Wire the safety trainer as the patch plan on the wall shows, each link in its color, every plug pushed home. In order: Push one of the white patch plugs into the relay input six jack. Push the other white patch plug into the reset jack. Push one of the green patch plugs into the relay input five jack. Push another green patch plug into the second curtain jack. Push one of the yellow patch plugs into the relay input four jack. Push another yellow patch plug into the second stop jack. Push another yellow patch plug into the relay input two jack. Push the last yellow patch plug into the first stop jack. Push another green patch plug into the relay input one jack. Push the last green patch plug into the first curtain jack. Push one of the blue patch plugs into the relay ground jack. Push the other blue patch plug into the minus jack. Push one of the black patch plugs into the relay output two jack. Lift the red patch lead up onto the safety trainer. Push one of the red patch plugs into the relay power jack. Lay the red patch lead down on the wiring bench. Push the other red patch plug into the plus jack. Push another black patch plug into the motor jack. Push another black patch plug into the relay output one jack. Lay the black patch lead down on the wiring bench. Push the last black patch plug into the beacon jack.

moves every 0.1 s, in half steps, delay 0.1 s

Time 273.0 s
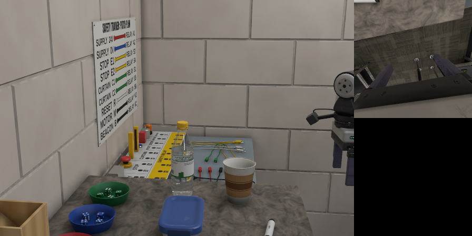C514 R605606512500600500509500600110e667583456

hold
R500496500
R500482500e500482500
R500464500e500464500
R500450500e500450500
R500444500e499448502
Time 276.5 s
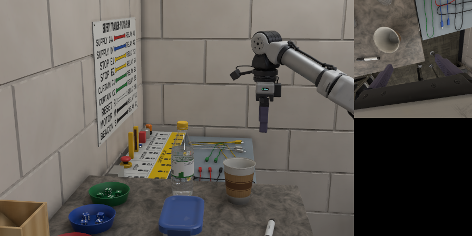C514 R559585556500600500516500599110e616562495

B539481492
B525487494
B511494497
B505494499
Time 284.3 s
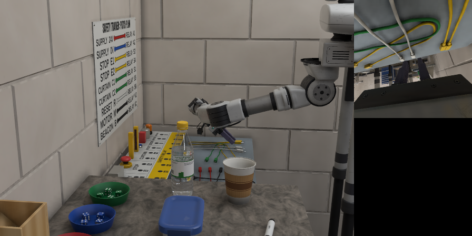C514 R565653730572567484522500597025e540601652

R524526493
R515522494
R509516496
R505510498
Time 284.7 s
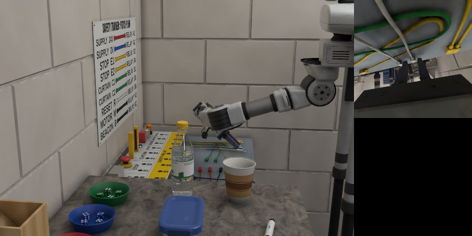C514 R570658729572567482524500597025e541604651

hold
hold
hold
R500500500500500500475
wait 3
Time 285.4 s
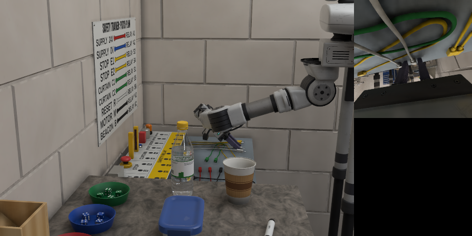C514 R570659728572567482524500597025e541605651

hold
hold
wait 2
R500490500
R500474500e494482499
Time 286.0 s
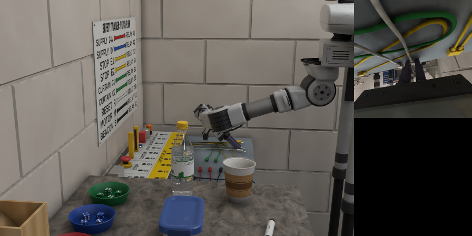C514 R570659728572567482524500597012e541605651

R492456498500500504500
R480442496502500513500
R453442495506498526500
R421450491512496545500e480424466
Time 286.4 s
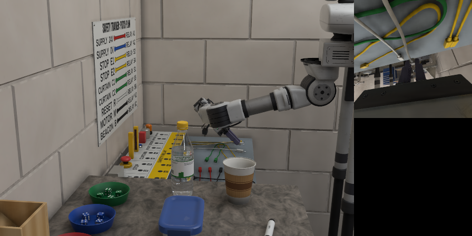C514 R569651728569570483524500597012e540600649

R395462488513496560500e482414454
R386466488514496567500e488418452
R386472488514496567500e494428453
R389474487514494567500e497432455
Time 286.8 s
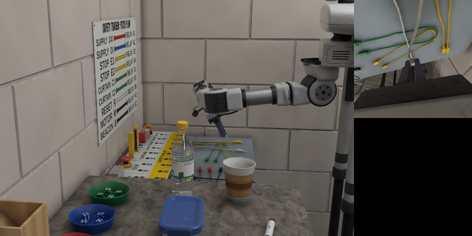C514 R550643726539592491521500598012e536584641

R391476486514494567500e501434457
R391474486514496567500
R389472487511496568500
R384476487511494568500e506458473
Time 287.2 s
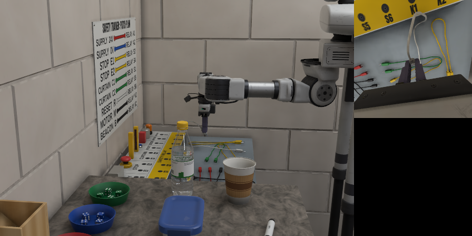C514 R527638723494600501518500598012e536571633

R383482488511494568500e505466478
R384488487510496565500e504478484
R406510487508496552500
R440540490505498532500
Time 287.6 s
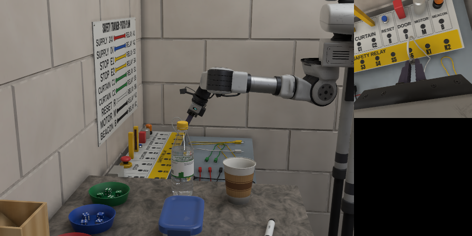C514 R504634721450586507514500599012e537565628

R472556494501498514500
R490548497500500504500
R497528501
hold
